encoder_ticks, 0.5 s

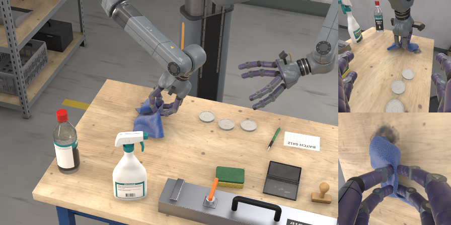R joints 30 94 -53 114 -104 90 161, 354 -480 973, -29 -28 -92, 66 63 -40, 1, tips 22 -7 176, 22 12 175, -22 10 176, -22 -11 175. L joints 110 8 -134 81 -150 -51 -28, 521 -219 1097, -35 -87 -36, -93 37 0, 151, tips 22 88 176, 22 -88 176, -22 -88 176, -22 88 176. Torso joints 769. Camera 1713 -1195 2252, -67 37 -65, 47 88 2
2391,3122,1445,3348,860,3070,3875,1,22,-7,176,22,12,175,-22,10,176,-22,-11,175,3295,2138,522,2974,347,1473,1735,151,22,88,176,22,-88,176,-22,-88,176,-22,88,176,769

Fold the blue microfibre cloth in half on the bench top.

2393,2983,1449,3280,762,3193,3901,0,22,16,163,22,-20,157,-22,-24,156,-22,22,156,3295,2138,522,2974,347,1473,1735,151,22,88,176,22,-87,176,-22,-88,176,-22,87,176,769
